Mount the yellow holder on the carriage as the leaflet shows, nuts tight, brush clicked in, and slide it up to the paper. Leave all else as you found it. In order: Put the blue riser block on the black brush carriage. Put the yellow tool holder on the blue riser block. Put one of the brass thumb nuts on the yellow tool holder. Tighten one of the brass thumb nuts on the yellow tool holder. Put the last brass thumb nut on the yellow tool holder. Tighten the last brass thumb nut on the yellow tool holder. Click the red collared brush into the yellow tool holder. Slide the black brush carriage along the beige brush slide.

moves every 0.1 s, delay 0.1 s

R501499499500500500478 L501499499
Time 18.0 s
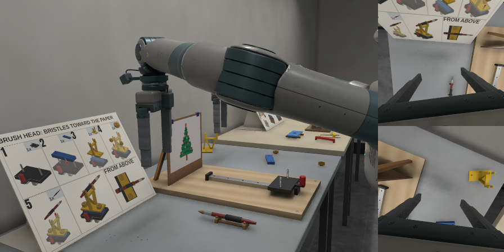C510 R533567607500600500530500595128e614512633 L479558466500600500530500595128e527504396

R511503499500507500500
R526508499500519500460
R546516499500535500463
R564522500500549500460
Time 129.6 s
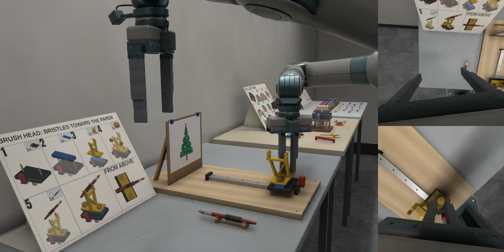C510 R578585515500600500600500497022e612512592 L483525427500600500532500595128e530471357

R502500500500578500500
R502499500500578500500
R502499500500578500500e502507501
R502499500500579500500
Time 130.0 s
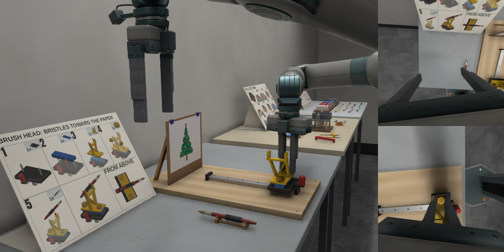C510 R578585515500600500566500425022e612514592 L483525427500600500532500595128e529471357

R501499500500580500500
R501500500500580500500e500507498
R500500500500579500500
R500500500501579500500
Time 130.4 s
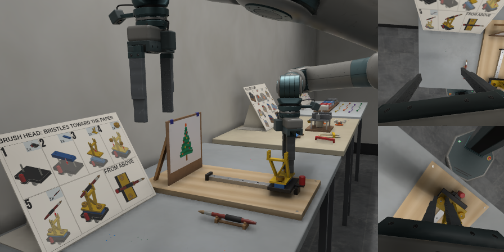C510 R578585515500600500488500401023e613516592 L483525427500600500532500595128e530471357

R500500500501579500500e499508499
R501500500501578500500
R501499500500560500500
R502499500500537500500
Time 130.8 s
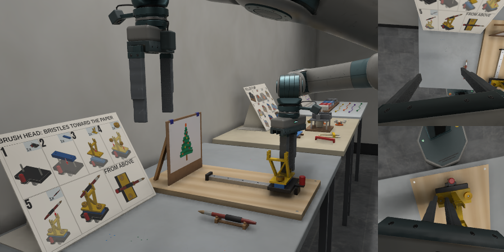C510 R578585515500600500418500443023e613519592 L483525427500600500532500595128e529471357

hold
hold
hold
hold
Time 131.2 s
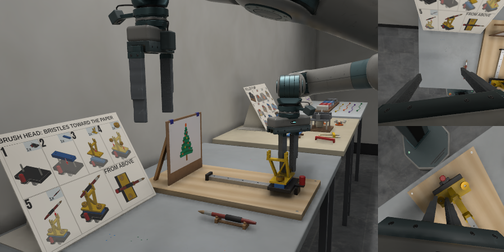C510 R578585515500600500405500470024e613520592 L483525427500600500532500595128e530471357

hold
R501499500500515500500
R501499500500526500500e499500499
R501499500500526500500
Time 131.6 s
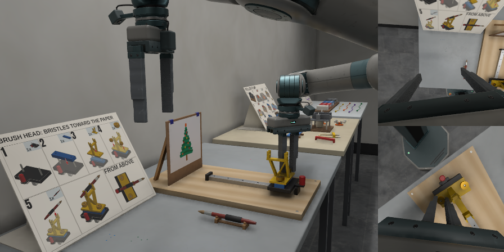C510 R578585515500600500404500473024e613520592 L483525427500600500532500595128e530471357

hold
hold
hold
hold
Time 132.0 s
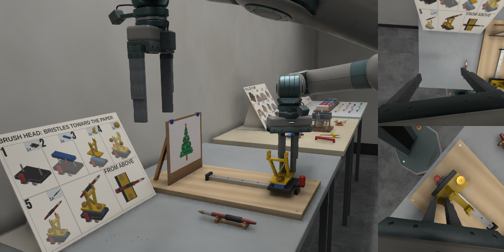C510 R578585515500600500400500494024e613520592 L483525427500600500532500595128e530471357

hold
R502499500500501500510
R502499500500501500507
hold
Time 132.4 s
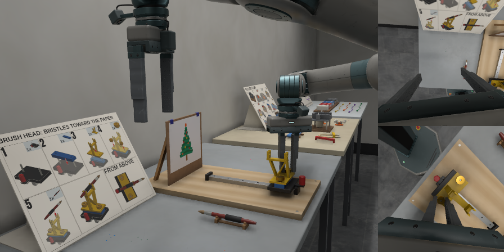C510 R578585515500600500400500495025e613520592 L483525427500600500532500595128e530471357

hold
R500498500 L503501501500500500483
R501488500 L510511506500501500500
R502476503 L519524513500502500471
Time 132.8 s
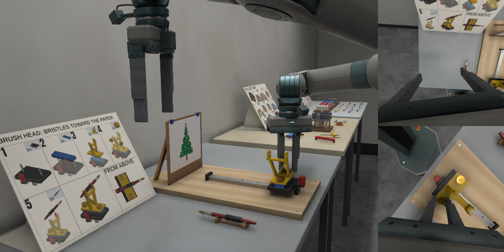C510 R578585515500600500400500496030e613520592 L483525427500600500532500595111e529471357

R506468515 L531540521500504500500
R511467530 L539551527500505500472e493521503
R517469548 L545559532500506500500e492523507
R522471562 L548562535500506500481e491524511
